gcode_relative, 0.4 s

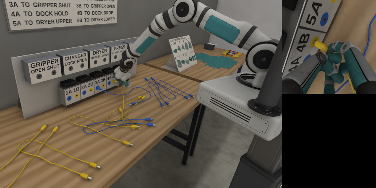R 790 193 65, 55 -10 -83, -80 19 -56, 27, tips 0 29 99, 9 -1 145, 16 22 108, -4 8 145, 14 5 118. Base. Camera -252 791 593, 71 -54 -45, -57 -82 9

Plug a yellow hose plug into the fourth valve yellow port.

G91 G1 X12.8 Y5.8 Z2.6 A0.0 B0.0 C0.0 S26.3
M100 (index) -6.4 -0.2 -5.6
M100 (ring) 1.5 -6.7 -5.5
M100 (base) -0.3 -0.1 0.0
